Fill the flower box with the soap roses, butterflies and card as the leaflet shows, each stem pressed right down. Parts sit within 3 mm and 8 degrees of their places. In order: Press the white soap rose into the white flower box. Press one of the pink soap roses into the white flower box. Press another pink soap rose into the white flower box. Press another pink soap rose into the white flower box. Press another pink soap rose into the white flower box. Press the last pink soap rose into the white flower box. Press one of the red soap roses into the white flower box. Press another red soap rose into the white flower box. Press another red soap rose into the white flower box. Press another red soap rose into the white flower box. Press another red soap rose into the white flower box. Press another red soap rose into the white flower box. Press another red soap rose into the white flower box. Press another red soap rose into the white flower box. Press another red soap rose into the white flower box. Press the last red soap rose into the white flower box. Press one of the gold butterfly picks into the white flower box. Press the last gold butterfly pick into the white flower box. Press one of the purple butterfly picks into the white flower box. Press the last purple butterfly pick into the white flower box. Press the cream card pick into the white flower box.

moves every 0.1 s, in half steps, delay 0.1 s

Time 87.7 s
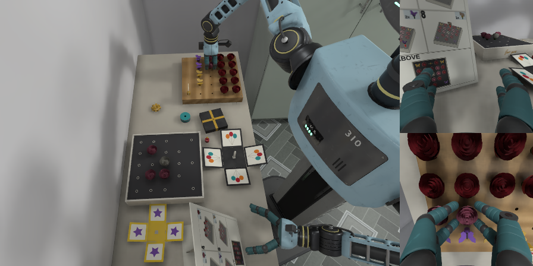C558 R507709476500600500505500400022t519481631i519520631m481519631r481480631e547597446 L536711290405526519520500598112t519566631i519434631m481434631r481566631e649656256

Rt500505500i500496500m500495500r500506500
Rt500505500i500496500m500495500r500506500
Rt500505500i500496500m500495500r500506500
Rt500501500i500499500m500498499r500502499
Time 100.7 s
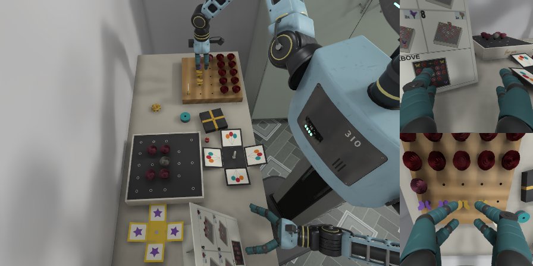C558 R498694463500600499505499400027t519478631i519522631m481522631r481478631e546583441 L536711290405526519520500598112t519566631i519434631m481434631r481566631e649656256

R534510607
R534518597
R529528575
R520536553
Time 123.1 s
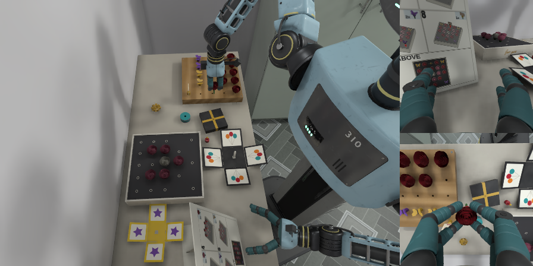C558 R505685416501600500505500400010t519487630i519513630m481514630r481487630e550575438 L536711290405526519520500598112t519566631i519434631m481434631r481566631e649656256

R419500395
R419500395
R418500397
R419502398
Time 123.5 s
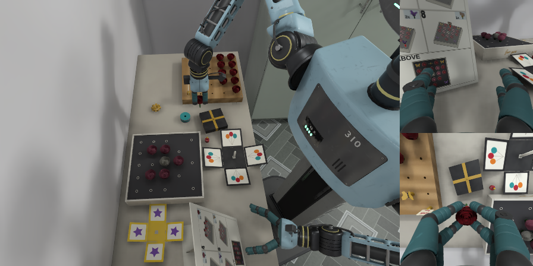C558 R493685400501600500505500400010t519487630i519513630m481514630r481487630e538586441 L536711290405526519520500598112t519566631i519434631m481434631r481566631e649656256

R419502398
R418502397
R418502397500502503500e418656450
R420502397
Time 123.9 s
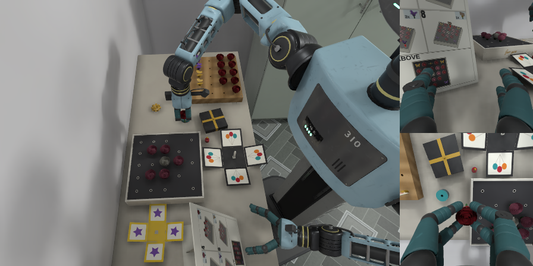C558 R478686382501600500505500400010t519487630i519513630m481514630r481487630e523610440 L536711290405526519520500598112t519566631i519434631m481434631r481566631e649656256

R422500398
R424496395
R424496395
R424500392e431544387
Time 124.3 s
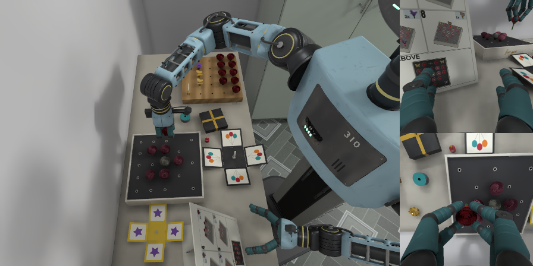C558 R464686365501600500504500400009t519487630i519513630m481514630r481487630e510632426 L536711289405526519520500598112t519566631i519434631m481434631r481566631e649656256

R423504393
R420506397t499505498i501491497m501490496r501510496
R423512406
R433518419
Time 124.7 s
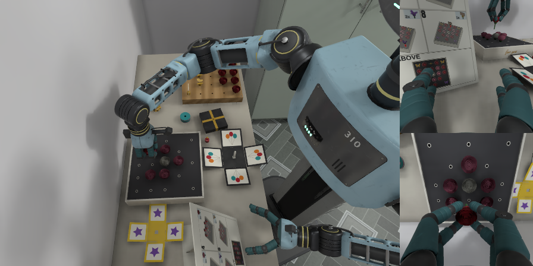C558 R450687346502600500504500400009t519487630i519513630m481514630r481487630e498639405 L536711289405526519520500598112t519566631i519434631m481434631r481566631e649656256

R449528438
R468536463
R483540482
R494536495
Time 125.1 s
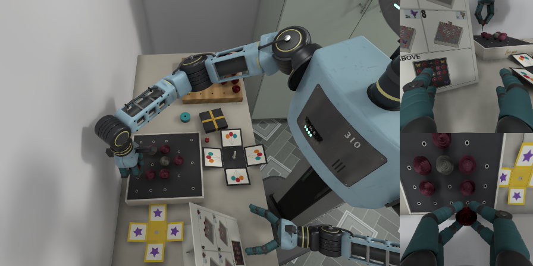C558 R440692333502600500504500400009t519487630i519513630m481514630r481487630e493639388 L536711289405526519520500598112t519566631i519434631m481434631r481566631e649656256

R497526500
Rt499502499i501496499m501493498r501506498
R502504501i501496499m501493498r501506498
Ri501496499m501493498r501506498
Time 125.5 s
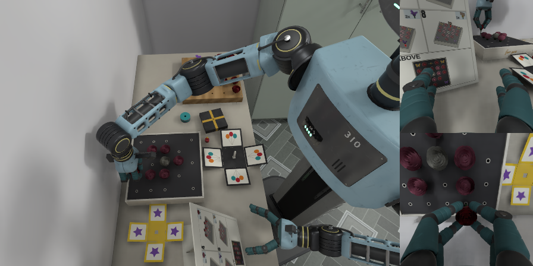C558 R439696333501600500504500400009t519487630i519513630m481514630r481487630e494640387 L536711289405526519520500598112t519566631i519434631m481434631r481566631e649656256

Ri501495498m501493497r501506497
hold
hold
Ri501496499m501494498r501506498
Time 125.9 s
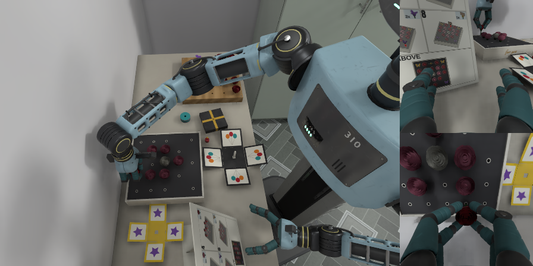C558 R440696333500600500504500400010t519486630i519513630m481514630r481487630e494641387 L536711289405526519520500598112t519566631i519434631m481434631r481566631e649656256

hold
R503498502
Ri501496499m501493498r501506498
hold
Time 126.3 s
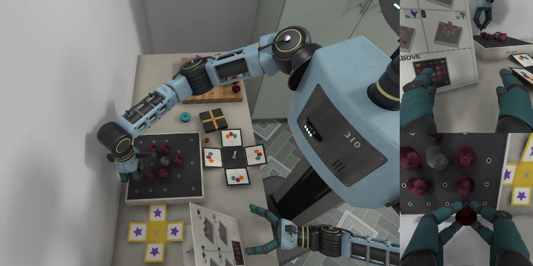C558 R440696333500600500505500400010t519486630i519513630m481514630r481487630e494641387 L536711289405526519520500598112t519566631i519434631m481434631r481566631e649656256

Ri501496498m501493497r501506497
Ri501496498m501493497r501506498
hold
R500504500
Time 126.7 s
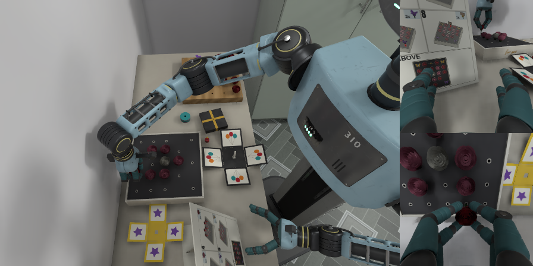C558 R440696333500600500504500400010t519486630i519513630m481513630r481487630e494641388 L536711289405526519520500598112t519566631i519434631m481434631r481566631e649656256

R498508499
R498510499
Ri501496499m501494498r501507498
R502506501i501496499m501494498r501507498
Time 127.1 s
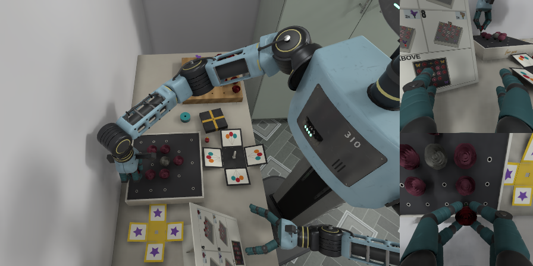C558 R439698333500600500505500400010t519486630i519513630m481513630r481486630e494641387 L536711289405526519520500598112t519566631i519434631m481434631r481566631e649656256

R502506501i501496499m501494497r501507497
R503506500i501496498m501493497r501506497
R503506500i501496498m501493497r501506497
R503506500i501496499m501493498r501506498
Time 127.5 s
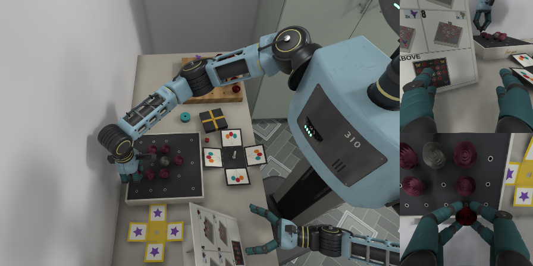C558 R439699333500600500504500400010t519486630i519513630m481514630r481487629e494641387 L536711289405526519520500598112t519566631i519434631m481434631r481566631e649656256

R502508501i501496499m501493497r501506498
R500510500i501496499m501493497r501506498
R500512503i501495498m501493497r501506498
R502512501i501496499m501493498r501506498
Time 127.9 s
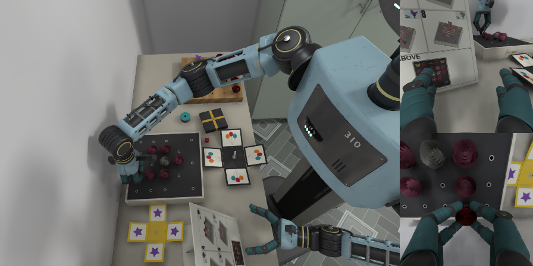C558 R439701333500600500505500400010t519486630i519513630m481513629r481487630e494642386 L536711289405526519520500598112t519566631i519434631m481434631r481566631e649656256

R502514501i501496499m501493498r501506498
R502514501i501496499m501493498r501506498
R502514501i501496498m501493497r501506498
R503512500i501496498m501493497r501506498
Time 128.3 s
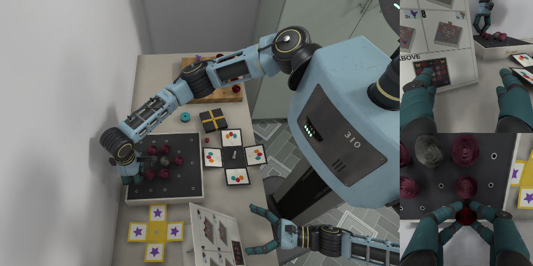C558 R439703333500600500504500400010t519486630i519513630m481514630r481487630e495642386 L536711289405526519520500598112t519566631i519434631m481434631r481566631e649656256

R503510500i501496499m501493497r501506498
R503508500i501496499m501493497r501506498
R502508501i501496499m501493497r501506498
R502508501i501496499m501493498r501506498
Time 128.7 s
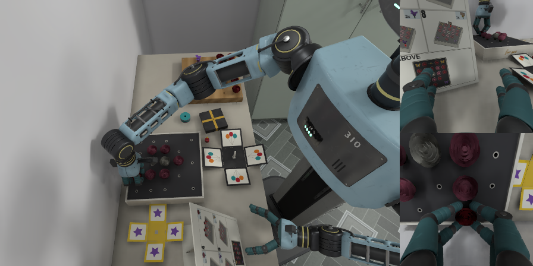C558 R439705333500600500504500400010t519486630i519513630m481513629r481486630e495643385 L536711289405526519520500598112t519566631i519434631m481434631r481566631e649656256

R502508501t499504499i501495498m501492497r501508497
R502510501t499505499i501493498m501491497r501509497
R502500501t499506498i501492497m501490496r501510496
Ri501493497m501490496r501510496
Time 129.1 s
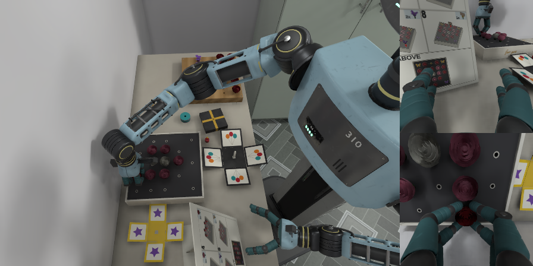C558 R439705333500600500504500400009t519487630i519512630m481513629r481487629e495643385 L536711289405526519520500598112t519566631i519434631m481434631r481566631e649656256

Ri501493497m501490496r501510496
Rt500505498i500490496m500491497r500509497
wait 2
Rt500504498i500492496m500492497
Rt499500500i500498499m500498499r500503499
Rt500494501i500506501m500505501r500495501
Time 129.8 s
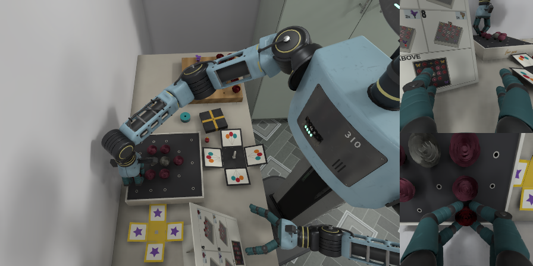C558 R439705333500600500504500400009t519487629i519513630m481513629r481487630e495643385 L536711289405526519520500598112t519566631i519434631m481434631r481566631e649656256

Rt500491501i500509501m500509501r500492501
Rt500491501i500510501m500509501r500491501
Rt500495501m500507501
Ri500503501m500503501r500497501
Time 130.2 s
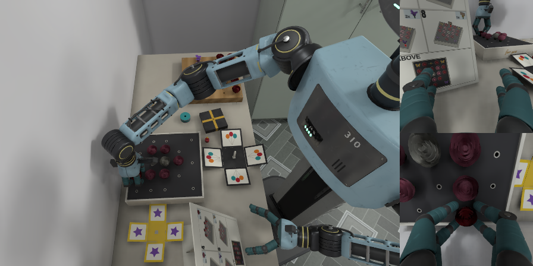C558 R439706333500600500504500400028t519478631i519522631m481522630r481478631e495643385 L536711289405526519520500598112t519566631i519434631m481434631r481566631e649656256

hold
Rt500501500i500499500m500499500
R502498501m500499500r500501500
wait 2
R502486501
R502472501
R504454505
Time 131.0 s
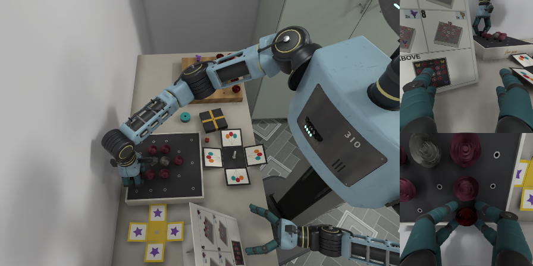C558 R439705334500600500504500400028t519478631i519522631m481522631r481478631e495643386 L536711289405526519520500598112t519566631i519434631m481434631r481566631e649656256

R509444512
R528446536
R548458562
R566474585
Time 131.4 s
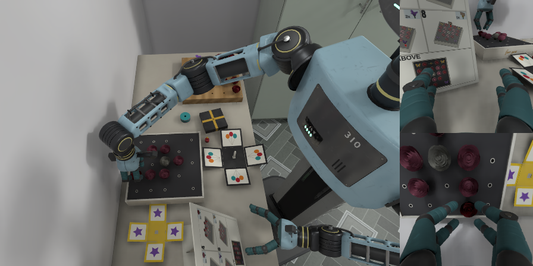C558 R441696336500600500504500400028t519478631i519522631m481522631r481478631e495641390 L536711289405526519520500598112t519566631i519434631m481434631r481566631e649656256

R572484597
R574492604
R574494604
R572496603
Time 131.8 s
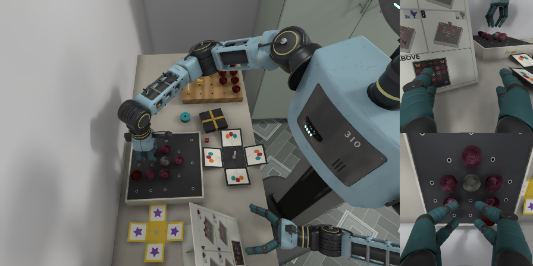C558 R452693352499600500504500400028t519478631i519522631m481522631r481478631e502640410 L536711289405526519520500598112t519566631i519434631m481434631r481566631e649656256

R572498600
R573500599
R574498597
R578500599500498497500
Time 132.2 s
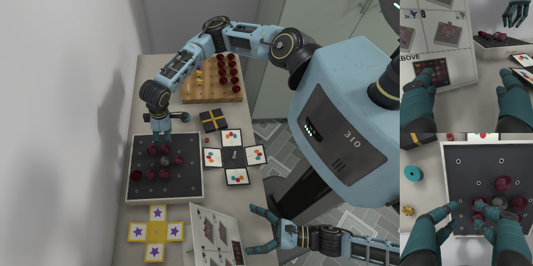C558 R464693369499600500504500400027t519478631i519522631m481522631r481478631e512631429 L536711289405526519520500598112t519566631i519434631m481434631r481566631e649656256

R579500601
R578500602
R574500601e563362523
R571500605
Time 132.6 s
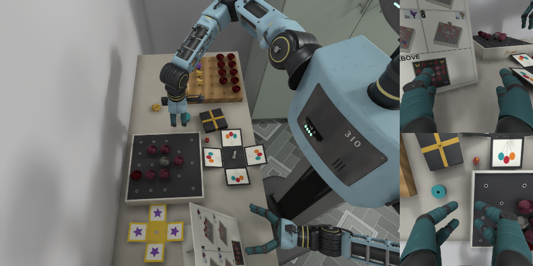C558 R477693387499600500505500400027t519478631i519522631m481522631r481478631e524609440 L536711290405526519520500598112t519566631i519434631m481434631r481566631e649656256

R571502605
R574502604
R576504598
R576500595
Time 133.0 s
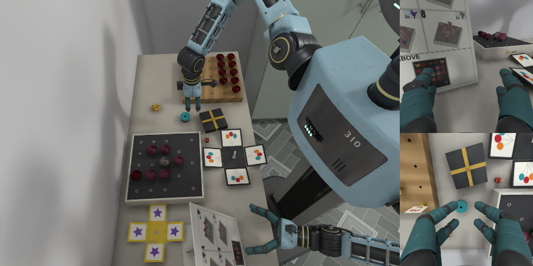C558 R489694405500600500506500400027t519478631i519522631m481522631r481478631e535588440 L536711290405526519520500598112t519566631i519434631m481434631r481566631e649656256

R571496595
R570496596
R572498597
R574500601
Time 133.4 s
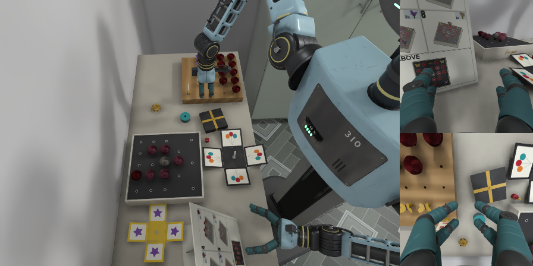C558 R503694424500600499505499400027t519478631i519522631m481522631r481478631e546575437 L536711290405526519520500598112t519566631i519434631m481434631r481566631e649656256

R575504603
R569510598
R562518587
R549528568
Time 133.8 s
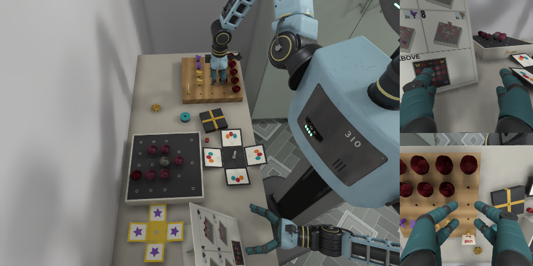C558 R516695442500600499505499400027t519478631i519522631m481522631r481478631e555574437 L536711290405526519520500598112t519566631i519434631m481434631r481566631e649656256

R534536548
R518536526
R507530510
R503518502
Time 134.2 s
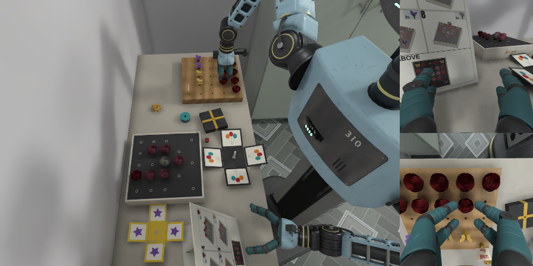C558 R521701450500600499505499400027t519478631i519522631m481522631r481478631e555579440 L536711290405526519520500598112t519566631i519434631m481434631r481566631e649656256

hold
hold
hold
hold
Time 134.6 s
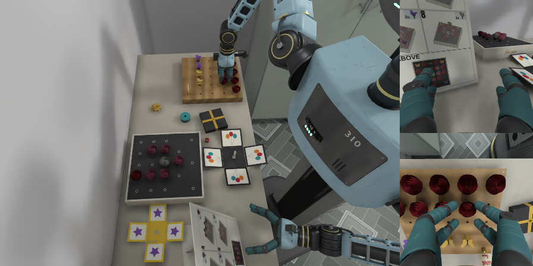C558 R522703451500600500505500400027t519478631i519522631m481522631r481478631e554579440 L536711290405526519520500598112t519566631i519434631m481434631r481566631e649656256

hold
hold
R496498495
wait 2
R500500497
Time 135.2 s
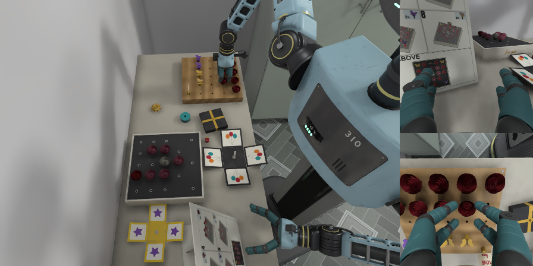C558 R521703450500600500505500400027t519478631i519522631m481522631r481478631e553579440 L536711290405526519520500598112t519566631i519434631m481434631r481566631e649656256

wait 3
R500502497
R500508497
R498512499
R498514499
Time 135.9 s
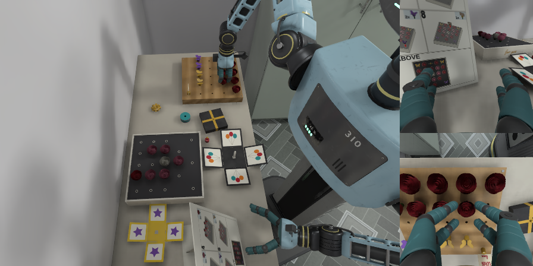C558 R521704450500600500505500400027t519478631i519522631m481522631r481478631e552580440 L536711290405526519520500598112t519566631i519434631m481434631r481566631e649656256

R501512498
R502512497
R502512497
R500514497
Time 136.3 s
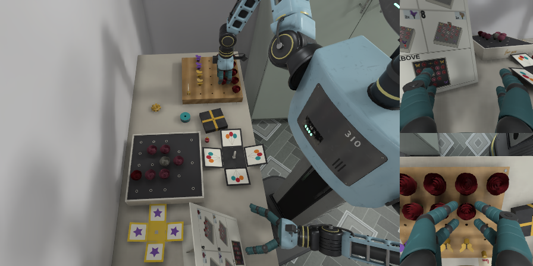C558 R521706450500600500505500400027t519478631i519522631m481522631r481478631e551581441 L536711290405526519520500598112t519566631i519434631m481434631r481566631e649656256

R500514497
R500514497
R501510498
R501506498
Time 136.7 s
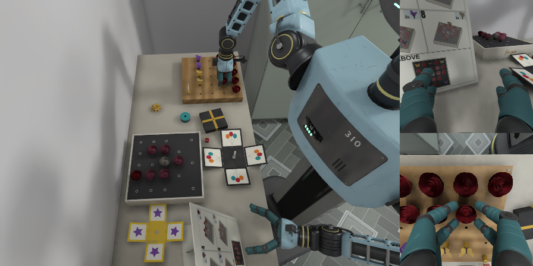C558 R521709450500600500505500400027t519478631i519522631m481522631r481478631e549584442 L536711290405526519520500598112t519566631i519434631m481434631r481566631e649656256

hold
hold
hold
Rt500509500i500491500m500492500r500509500
Rt500502499i500497499m500497499r500504499
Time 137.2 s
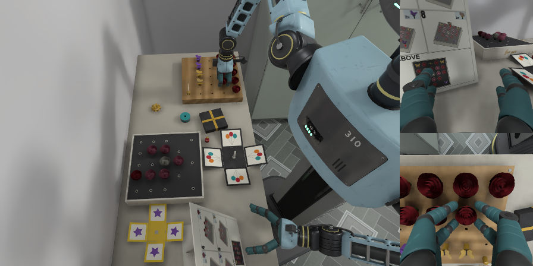C558 R521710450500600500505500400027t519478631i519522631m481522631r481478631e549584442 L536711290405526519520500598112t519566631i519434631m481434631r481566631e649656256

Rt500502500i500498500m500499500r500502500
Rt500505500i500495500m500495500r500505500
Rt500504500i500496500m500496500r500504500
Rt500505500i500495500m500496500r500505500
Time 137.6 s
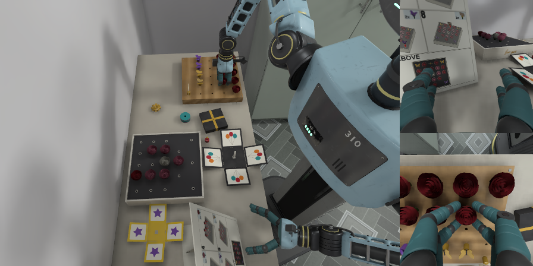C558 R521710450500600500505500400015t519485631i519516631m481517631r481484631e549584442 L536711290405526519520500598112t519566631i519434631m481434631r481566631e649656256

Rt500501500i500498500m500499500r500502500
Rt500504499i500494498m500494498r500507498
Rt500507497i500489495m500489496r500511495
Rt500508496i500487494m500487494r500513494
Rm500488495
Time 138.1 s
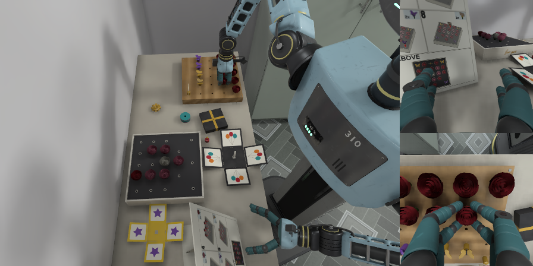C558 R521710450500600500505500400009t519488631i519513631m481514631r481487631e549584442 L536711290405526519520500598112t519566631i519434631m481434631r481566631e649656256

Rm500491496
Ri500490496
hold
hold
R501490498
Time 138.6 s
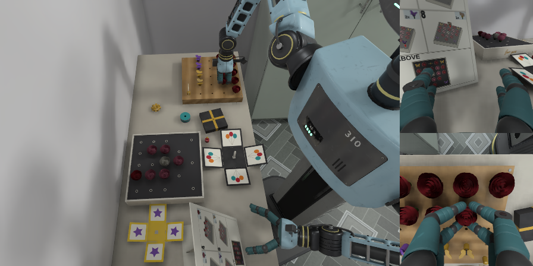C558 R521710450500600500505500400003t519493628i519512630m481507628r481488630e549584442 L536711290405526519520500598112t519566631i519434631m481434631r481566631e649656256

R501480498
R501464498
R501448496
R498432493
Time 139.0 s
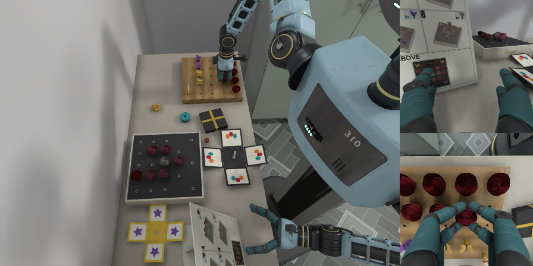C558 R521706450500600500505500400003t519493628i519512630m481507628r481488630e551582441 L536711290405526519520500598112t519566631i519434631m481434631r481566631e649656256

R488420486
R471418468
R454422448
R436442429m500496499
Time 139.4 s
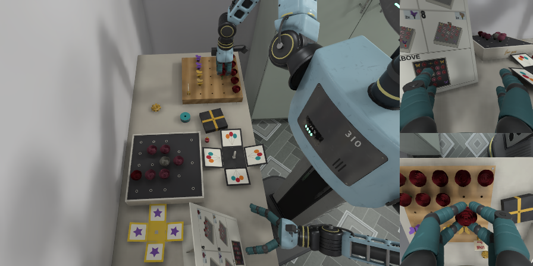C558 R518692447500600500505500400003t519493628i519512630m481507628r481488630e558574437 L536711290405526519520500598112t519566631i519434631m481434631r481566631e649656256

R425462417
R417480411
R414492412
R415498407
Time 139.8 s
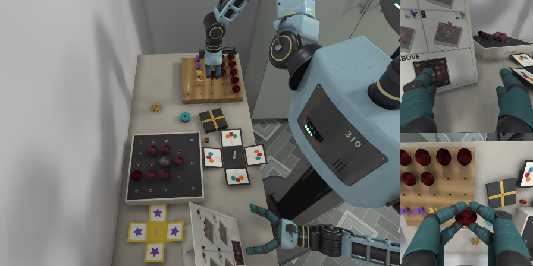C558 R505686433501600501505500400002t519493628i519512630m481507628r481488630e554570435 L536711290405526519520500598112t519566631i519434631m481434631r481566631e649656256

R417502404
R419500405e430540512
R416500408
R415500410
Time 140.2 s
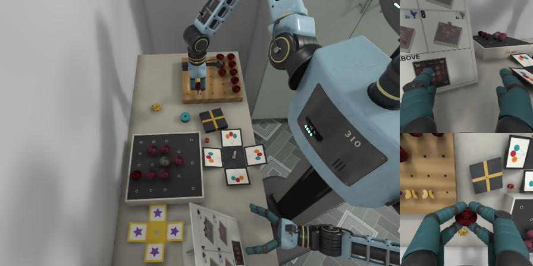C558 R489686415501600500505500400002t519493628i519512630m481507628r481488630e539578437 L536711290405526519520500598112t519566631i519434631m481434631r481566631e649656256

R415500407
R419500408
R422500408
R422500408
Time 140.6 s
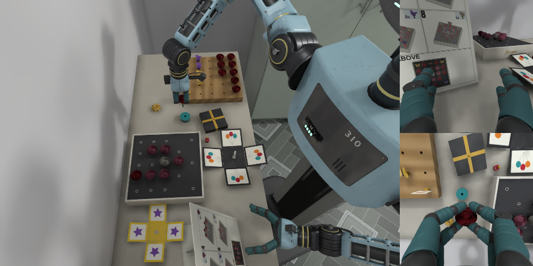C558 R476686401501600500505500400002t519493628i519511630m481506628r481488630e530589439 L536711290405526519520500598112t519566631i519434631m481434631r481566631e649656256

R418498410
R417500411
R418500413
R421502409
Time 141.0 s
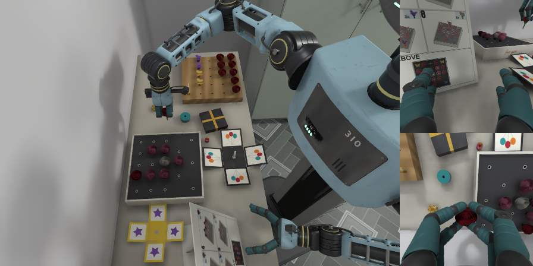C558 R462686386501600499505499400002t519493628i519511630m481506628r481488630e520620437 L536711290405526519520500598112t519566631i519434631m481434631r481566631e649656256

R419500408
R422502408
R428506410
R436516419
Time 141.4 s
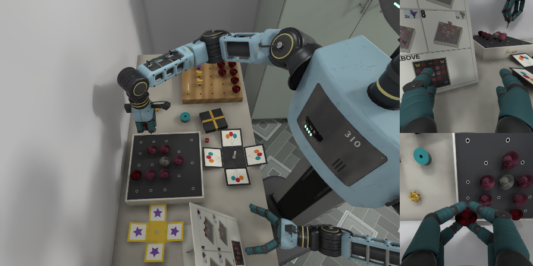C558 R446687368502600499505499400002t519493628i519511630m481506628r481488630e505641415 L536711289405526519520500598112t519566631i519434631m481434631r481566631e649656256

R447526432
R464536452
R479542471
R491538488
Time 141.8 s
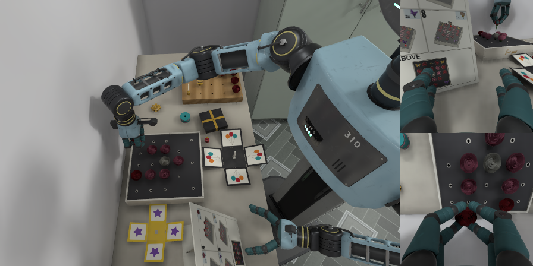C558 R439692359502600500505500400002t519493628i519511630m481506628r481488630e500643405 L536711289405526519520500598112t519566631i519434631m481434631r481566631e649656256

R497530498
R500516500
hold
hold
